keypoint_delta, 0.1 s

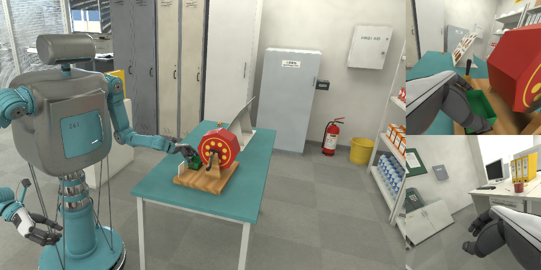R -438 646 725, 81 53 27, 32 0 -95, 24, tips 16 28 124, 21 67 125, 4 66 125. L -11 687 1365, 74 62 -26, -36 4 -93, 51, tips 14 -2 125, 15 -91 127, 7 -45 62. Base. Camera 756, 2 37 93, 100 -4 0

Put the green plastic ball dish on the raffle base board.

R500500500t500500500m500500500 L504497491498516529486511501t502470498i502528499m500500500 B500500500
